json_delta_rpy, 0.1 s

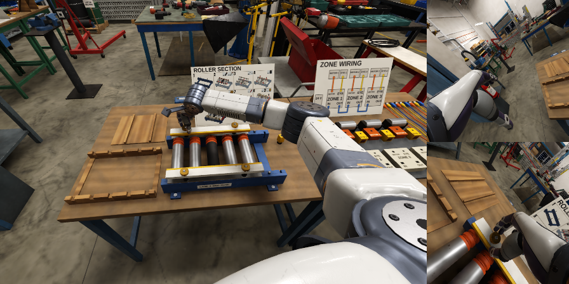R 698 -199 134, 0 0 -100, 100 5 0, 38, tips 15 20 125, 24 74 125, 6 74 126, -10 40 66, -21 39 60. L 441 395 484, 42 0 -91, -91 0 -42, 96, tips 15 12 123, 21 -106 124, 4 -106 125, -13 -107 122, -28 -104 102. Base. Camera 122 -36 657, 61 -31 -72, -45 -89 0

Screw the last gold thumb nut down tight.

{"right": {"position": {"x": -3.3, "y": 0.0, "z": -0.1}}}
